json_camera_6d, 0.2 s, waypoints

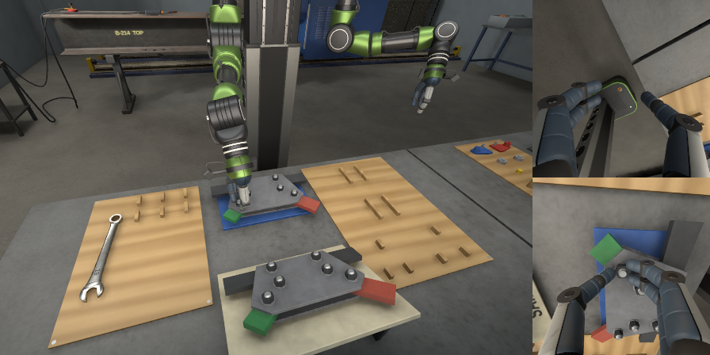R -73 63 682, -5 75 66, -41 -62 67, 15, tips 0 -17 146, 12 15 147, -12 15 147. L 578 -270 951, -4 77 64, -31 60 -74, 55, tips 0 37 146, 12 -35 146, -12 -36 146. Base. Camera 537, 4 -77 -63
{"right": {"position": [-0.073, 0.063, 0.682], "rotation": [-0.911, 0.238, -0.338, -0.410, -0.616, 0.673], "gripper": 0.015, "thumb": [0.000, -0.017, 0.146], "index": [0.012, 0.015, 0.147], "middle": [-0.012, 0.015, 0.147]}, "left": {"position": [0.578, -0.270, 0.951], "rotation": [0.951, 0.224, -0.212, -0.306, 0.598, -0.741], "gripper": 0.055, "thumb": [0.000, 0.037, 0.146], "index": [0.012, -0.035, 0.146], "middle": [-0.012, -0.036, 0.146]}, "base": [0.000, 0.000, 0.000]}

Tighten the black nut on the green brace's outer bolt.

{"right": {"position": [-0.073, 0.060, 0.680], "rotation": [-0.879, 0.279, -0.386, -0.473, -0.599, 0.646], "gripper": 0.032, "thumb": [0.000, -0.024, 0.145], "index": [0.012, 0.023, 0.146], "middle": [-0.012, 0.024, 0.147]}, "left": {"position": [0.578, -0.270, 0.951], "rotation": [0.951, 0.224, -0.212, -0.306, 0.598, -0.741], "gripper": 0.055, "thumb": [0.000, 0.037, 0.146], "index": [0.012, -0.035, 0.146], "middle": [-0.012, -0.036, 0.146]}, "base": [0.000, 0.000, 0.000]}
